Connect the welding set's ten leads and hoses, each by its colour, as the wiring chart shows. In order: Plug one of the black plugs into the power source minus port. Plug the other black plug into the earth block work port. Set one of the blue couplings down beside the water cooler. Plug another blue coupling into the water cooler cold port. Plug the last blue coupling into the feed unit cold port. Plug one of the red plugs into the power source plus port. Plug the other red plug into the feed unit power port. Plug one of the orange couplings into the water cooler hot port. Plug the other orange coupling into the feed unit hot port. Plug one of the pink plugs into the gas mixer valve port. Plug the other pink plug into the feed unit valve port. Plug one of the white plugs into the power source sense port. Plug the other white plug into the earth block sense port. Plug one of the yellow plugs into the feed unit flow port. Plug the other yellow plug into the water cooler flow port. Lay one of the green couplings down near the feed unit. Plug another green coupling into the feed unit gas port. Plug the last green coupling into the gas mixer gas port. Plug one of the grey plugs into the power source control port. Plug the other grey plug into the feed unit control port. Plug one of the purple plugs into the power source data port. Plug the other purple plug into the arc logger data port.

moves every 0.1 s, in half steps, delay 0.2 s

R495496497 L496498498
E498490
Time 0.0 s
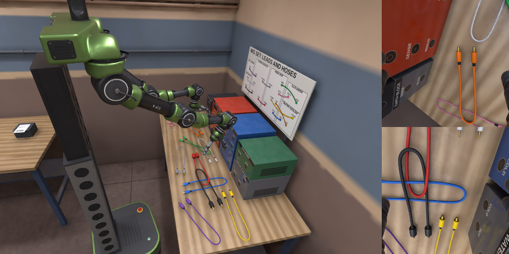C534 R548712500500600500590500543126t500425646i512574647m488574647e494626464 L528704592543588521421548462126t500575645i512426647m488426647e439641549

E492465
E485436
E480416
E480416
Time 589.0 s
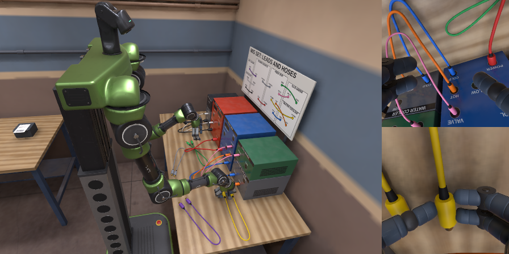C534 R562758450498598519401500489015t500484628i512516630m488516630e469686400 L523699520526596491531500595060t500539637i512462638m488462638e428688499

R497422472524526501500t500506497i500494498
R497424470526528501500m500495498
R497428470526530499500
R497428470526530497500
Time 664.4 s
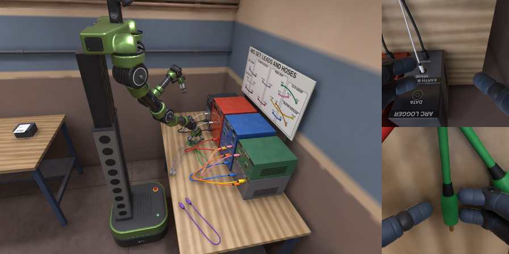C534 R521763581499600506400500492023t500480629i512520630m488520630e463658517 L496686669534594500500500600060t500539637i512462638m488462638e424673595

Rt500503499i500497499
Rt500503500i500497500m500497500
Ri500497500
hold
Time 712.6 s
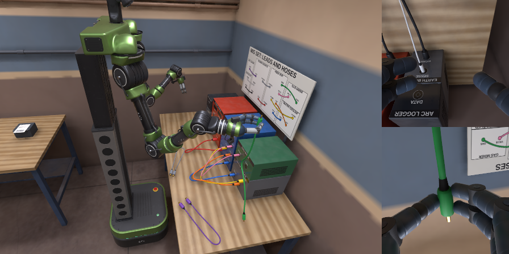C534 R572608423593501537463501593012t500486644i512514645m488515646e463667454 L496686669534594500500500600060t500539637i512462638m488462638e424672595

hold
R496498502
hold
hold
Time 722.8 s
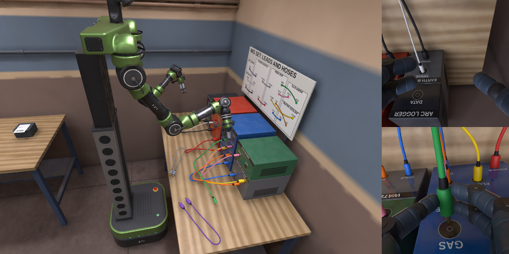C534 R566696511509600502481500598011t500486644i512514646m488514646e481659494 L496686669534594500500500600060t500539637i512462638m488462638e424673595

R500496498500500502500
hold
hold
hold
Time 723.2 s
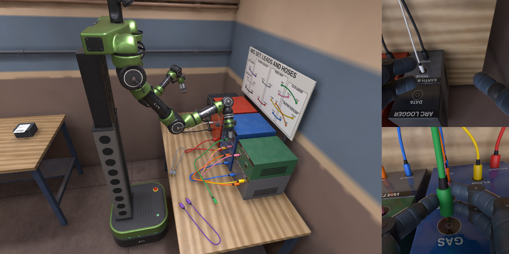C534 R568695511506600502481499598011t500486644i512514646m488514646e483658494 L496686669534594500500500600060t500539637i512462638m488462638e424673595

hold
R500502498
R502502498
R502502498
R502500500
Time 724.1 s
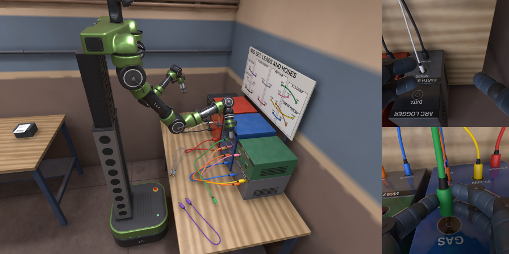C534 R569696511506600502481499598011t500486644i512514646m488514646e484657495 L496686669534594500500500600060t500539637i512462638m488462638e424673595

R504498498
R504498498
R504498500
R504498500
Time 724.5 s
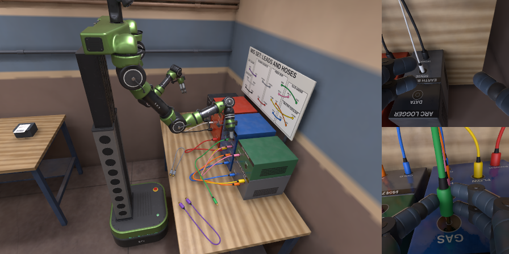C534 R569696511506600502481499598011t500486644i512514646m488514646e484657495 L496686669534594500500500600060t500539637i512462638m488462638e424673595

R504498500
R504498500
R504498498
R504498498
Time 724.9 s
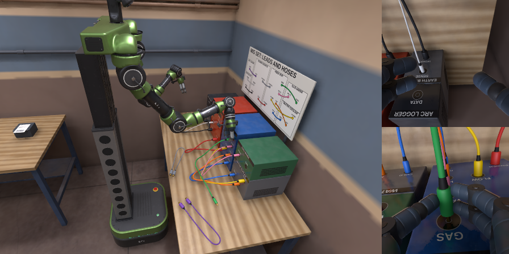C534 R570696511506600502481499598011t500486644i512514646m488514646e485656495 L496686669534594500500500600060t500539637i512462638m488462638e424673595

R506498498
hold
R506498500
R500500498
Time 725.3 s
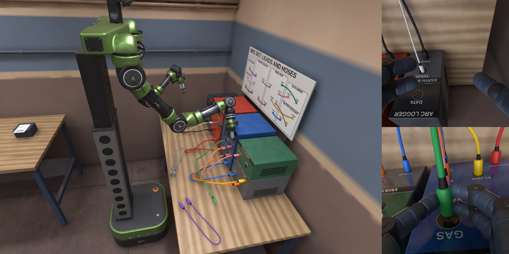C534 R571696511506600502481499598011t500486644i512514646m488515646e486656495 L496686669535594500500500600060t500539637i512462638m488462638e424672595

hold
hold
hold
R498498498
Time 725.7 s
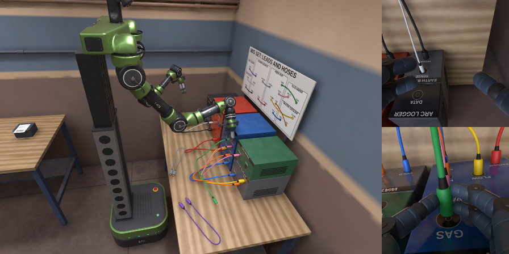C534 R571696511506600502481499598011t500486644i512514646m488515646e485656495 L496686669534594500500500600060t500539637i512462638m488462638e424672595

hold
Rt500512495i500488495m500491497
R500498498t500520490i500482492m500484494
R502498498t500523488i500480490m500482492
hold
R504498500i500480490
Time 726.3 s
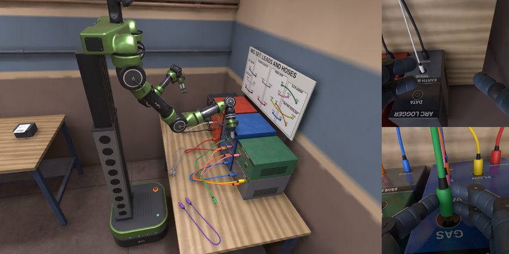C534 R571696512506600502481499598010t500486644i512513646m488514646e485656495 L496686669534594500500500600060t500539637i512462638m488462638e424673595

R506496500
hold
R506498500
R506498500
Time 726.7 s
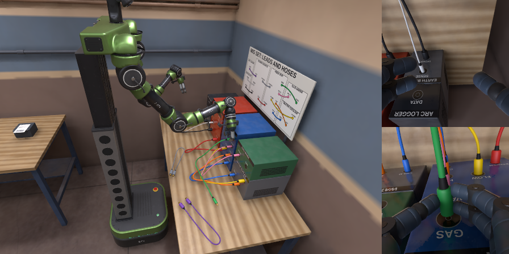C534 R571696512506600502481499598010t500487644i512513645m488514646e486656495 L496686669535594500500500600060t500539637i512462638m488462638e424672595

hold
R506496500
R508496500
hold
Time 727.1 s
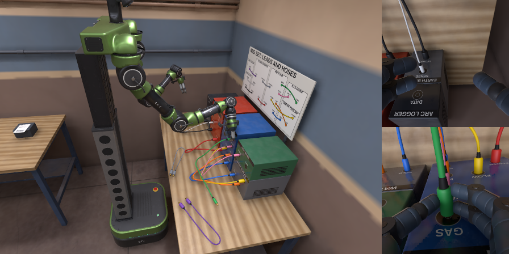C534 R572696512506600502481499598010t500487644i512513645m488514646e487655496 L496686669535594500500500600060t500539637i512462638m488462638e424672595

R508496500
R510496500
hold
R512498501
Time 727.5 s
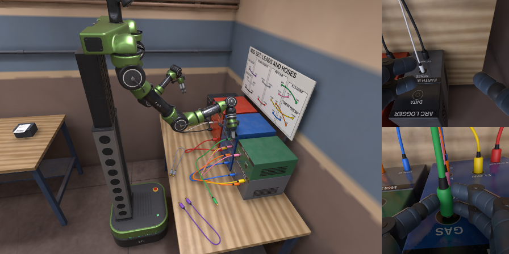C534 R572696512506600502481499598010t500487644i512513645m488514646e487655496 L496686669535594500500500600060t500539637i512462638m488462638e424672595

R512498501
R514498501500500498500
hold
R514496501
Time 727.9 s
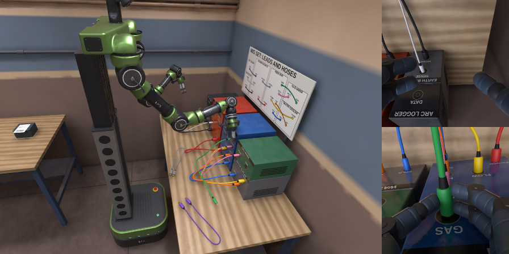C534 R572696512505600502481500598010t500487644i512513645m488514646e488654496 L495686669535594500500500600060t500539637i512462638m488462638e424672595

R516496501i500481492m500481492
hold
hold
hold
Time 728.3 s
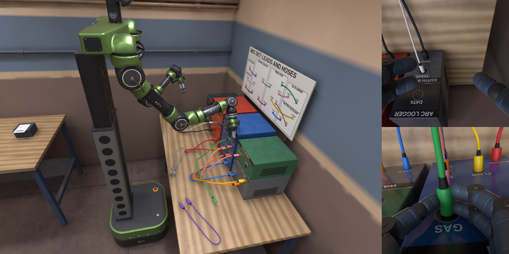C534 R573696512505600501481500598010t500487644i512513646m488514646e488654496 L496686669535594500500500600060t500539637i512462638m488462638e424672595

R508498500
R506498500
R504498500
R502498498
R500498498
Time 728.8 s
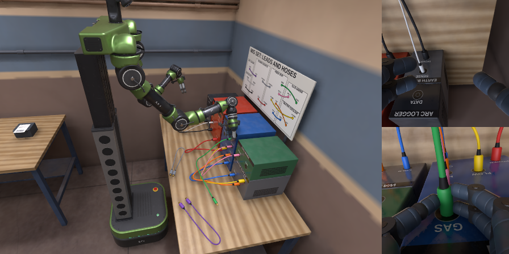C534 R573696512506600501481500598010t500487644i512514646m488514646e488654496 L496686669535594500500500600060t500539637i512462638m488462638e424672595

R498498498
hold
R496498498
R494498496
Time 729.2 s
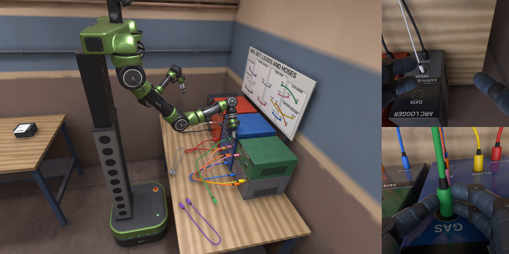C534 R573696512506600501481500598010t500487644i512514646m488514646e488654496 L496686669534594500500500600060t500539637i512462638m488462638e424672595

R492498496
hold
hold
hold
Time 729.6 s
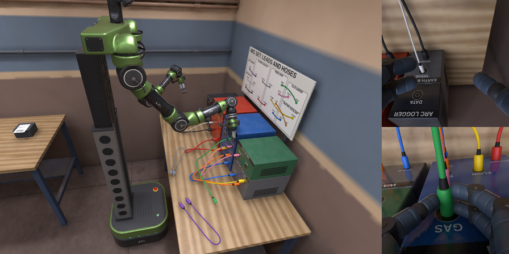C534 R573696512507600502481500598010t500487644i512514646m488514646e487655496 L496686669534594500500500600060t500539637i512462638m488462638e424673595

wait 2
R494498498t500512495i500490496m500490496
Rt500499500i500499500m500499500
Rt500498500i500501500m500501500
Rt500497500i500503500m500503500
Rt500497500i500503500m500503500
Ri500503500m500503500
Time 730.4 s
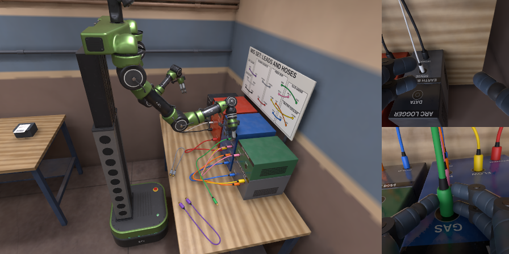C534 R573696512506600502481500598014t500484644i512515646m488516646e487655496 L496686669534594500500500600060t500539637i512462638m488462638e423673595

R500500498i500503500
Rt500498501i500503500m500502500
R500498498t500497501m500502500
R496490498500500498500i500502500
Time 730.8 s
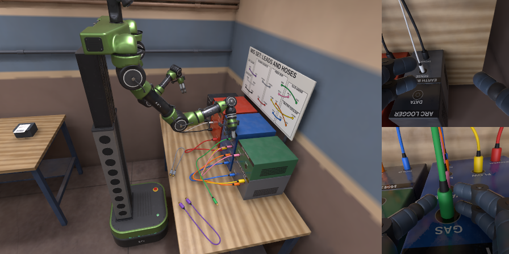C534 R572696512506600501481500598020t500482644i512518646m488519646e487655496 L496686669534594500500500600060t500539637i512462638m488462638e424673595

R492478496502500494500
R482462491501498488500
R471448483503498482500t500498500i500502500m500502500
R453448468503500476500
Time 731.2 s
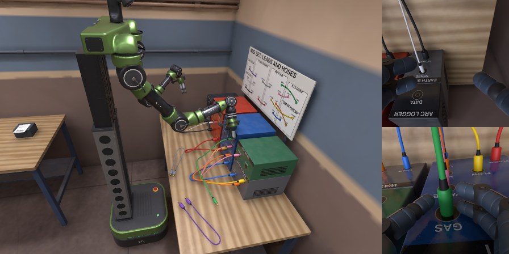C534 R572694512508600502481500598024t500479645i512520646m488520646e485656495 L496686669534594500500500600060t500539637i512462638m488462638e424673595

R436454451505504474500t500497500m500502500
R425466433505506474500
R427478421505508476500
R434490413503510480500i500501500
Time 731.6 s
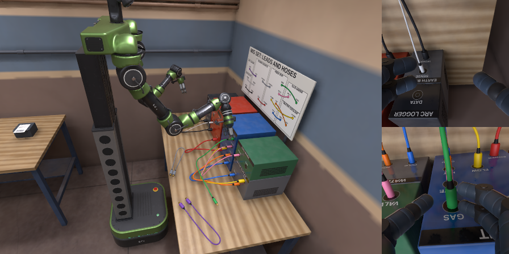C534 R565686507521598504481500598028t500477645i512522646m488522646e474664490 L496686669534594500500500600060t500539637i512462638m488462638e424673595

R446502406501512484500
R454510402502514490500
R458516400500514492500
R460516400500514494500
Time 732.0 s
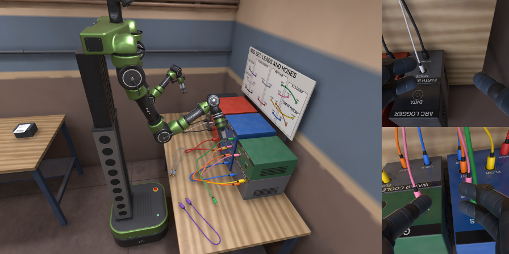C534 R556685493532595504487500599030t500476645i512523646m488522646e461670482 L496686669535594500500500600060t500539637i512462638m488462638e424672595

R462516400500514494500
R464514405500514494500
R466514415500514496500
R473512435500510496500
